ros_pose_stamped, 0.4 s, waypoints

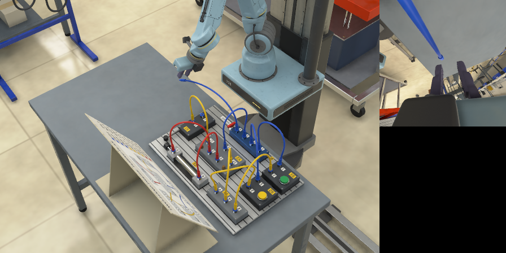R 430 -6 160, 25 -32 -91, 96 1 27, 26. Base. Camera 1201 1160 1398, -37 -56 -74, -80 60 -5
pose: {position: {x: 0.4301, y: -0.0063, z: 0.1605}, orientation: {x: 0.705, y: 0.677, z: -0.022, w: 0.210}}
gripper: {position: 0.0259}
base: {forward: 0.0000, left: 0.0000, turn_left: 0.000}

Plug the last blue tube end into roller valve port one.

pose: {position: {x: 0.4239, y: -0.0139, z: 0.1570}, orientation: {x: 0.711, y: 0.671, z: -0.023, w: 0.210}}
